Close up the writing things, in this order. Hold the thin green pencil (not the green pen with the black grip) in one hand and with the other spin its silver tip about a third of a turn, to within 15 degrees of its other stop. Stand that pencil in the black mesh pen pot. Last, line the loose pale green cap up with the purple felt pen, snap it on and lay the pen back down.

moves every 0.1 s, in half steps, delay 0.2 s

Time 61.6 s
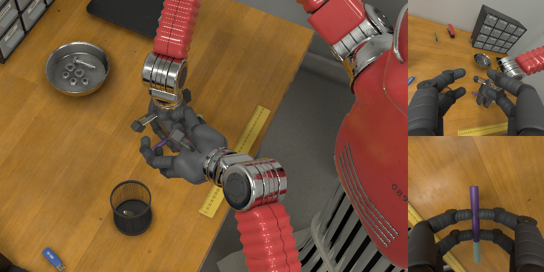C559 R497804433505600499435504576004t518489629i518510629m482510629r482489629e519698496 L493734393441549564554465577034t518525647i518475647m482475647r482525646e555736285

R497524500
R501518502
R503508500
hold
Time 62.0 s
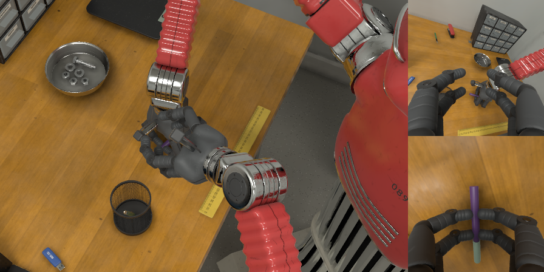C559 R495811433500600500429500571004t518489629i518510629m482510629r482489629e517701494 L493734393441549564554465577034t518525647i518475647m482475647r482525646e555736285

hold
hold
R503498500t500508495i500485490m500484489r500517489
R503500500t500503499i500494497m500494497r500506497
Rt500499500i500499500m500499500r500501500
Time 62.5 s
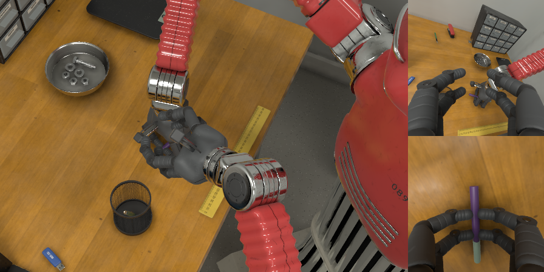C559 R495813433500600500429500571004t518489629i518510629m482510629r482489629e516701493 L493734393441549564554465577034t518525647i518475647m482475647r482525646e555736285

Ri500501500m500501500r500499500
hold
Rt500499499i500501499r500500499
Rt500497500i500503500m500502500r500498500
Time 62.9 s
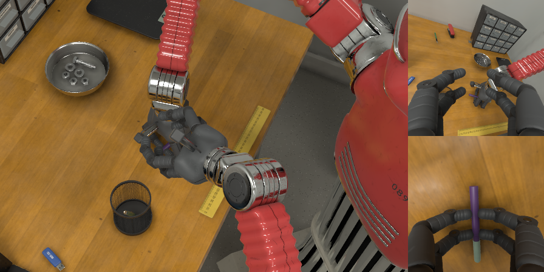C559 R495813433500600500429500571007t518487629i518511630m482511630r482488630e516702493 L493734393441549564554465577034t518525647i518475647m482475647r482525646e555736285

R501496502t500492501i500508500m500508500r500493500
R501482502t500490502i500511501m500512501r500488501
R501466502498500501500t500493501m500510501r500491501
R501448504494500502500i500505501m500505501r500495501
